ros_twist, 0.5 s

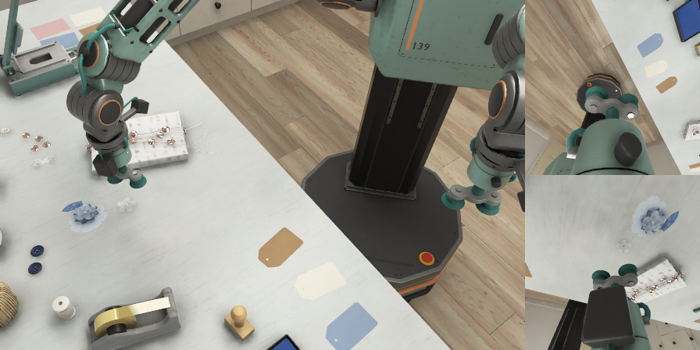R 488 -591 846, 1 7 -100, -9 -99 -7, 40. L 553 -10 1013, 0 0 -100, 0 -100 0, 40. Camera 1004 -238 1554, -63 -11 -77, -19 98 2

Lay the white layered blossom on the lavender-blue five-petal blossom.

right_twist: {linear: {x: -0.001, y: 0.000, z: -0.038}, angular: {x: 0.00, y: 0.00, z: 0.00}}
right_gripper: {position: 0.040}
left_twist: {linear: {x: 0.000, y: 0.000, z: 0.000}, angular: {x: 0.00, y: 0.00, z: 0.00}}
left_gripper: {position: 0.040}
